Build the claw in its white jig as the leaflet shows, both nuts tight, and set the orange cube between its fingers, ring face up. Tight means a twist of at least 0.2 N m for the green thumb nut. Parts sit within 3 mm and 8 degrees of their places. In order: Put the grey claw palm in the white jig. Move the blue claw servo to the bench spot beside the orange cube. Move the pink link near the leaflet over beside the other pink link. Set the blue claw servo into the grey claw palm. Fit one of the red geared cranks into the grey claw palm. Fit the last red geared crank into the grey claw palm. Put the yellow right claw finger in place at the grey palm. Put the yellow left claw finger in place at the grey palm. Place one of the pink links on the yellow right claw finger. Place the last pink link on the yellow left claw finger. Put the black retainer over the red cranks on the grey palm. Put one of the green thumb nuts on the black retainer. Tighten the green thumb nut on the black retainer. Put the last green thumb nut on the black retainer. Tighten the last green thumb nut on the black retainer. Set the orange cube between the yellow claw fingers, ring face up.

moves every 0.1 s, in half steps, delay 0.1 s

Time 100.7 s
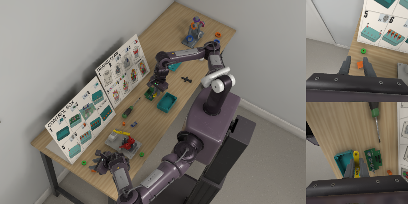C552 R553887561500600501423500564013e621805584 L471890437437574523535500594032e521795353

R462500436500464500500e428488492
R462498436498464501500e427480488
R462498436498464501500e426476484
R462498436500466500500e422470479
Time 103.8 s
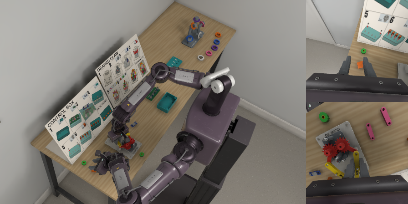C552 R501903481500600500424500434013e548797526 L471890437437574523535500594032e521796353

hold
hold
hold
R503498500500498500500
R503500500
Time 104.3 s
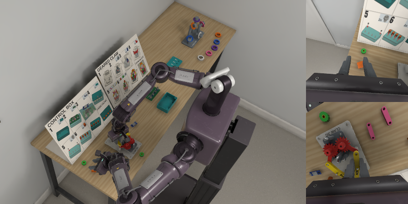C552 R501903481500600500425500434013e549797526 L471890437437574523535500594032e521796353

R503502500
hold
R504502502
R504504502
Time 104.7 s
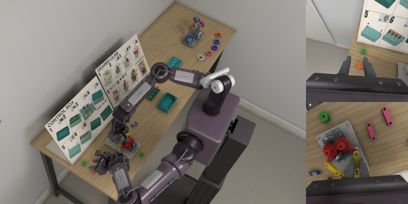C552 R501903481500600500425500434013e549798526 L471890437437574523535500594032e521796353

R503506500
R503506500
R504506502
R504506502
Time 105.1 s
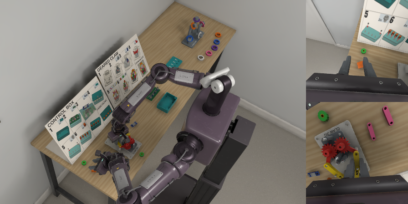C552 R501905481500600500425500434013e548799526 L471890437437574523535500594032e521796353

R503506500
R503504500
hold
hold
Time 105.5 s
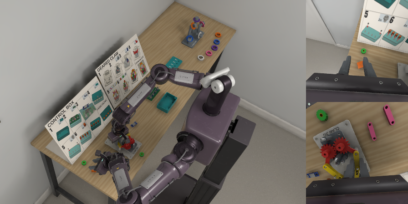C552 R501906481500600500425500434013e548799525 L471890437437574523535500594032e521796353

R503502500497500500519
hold
hold
hold
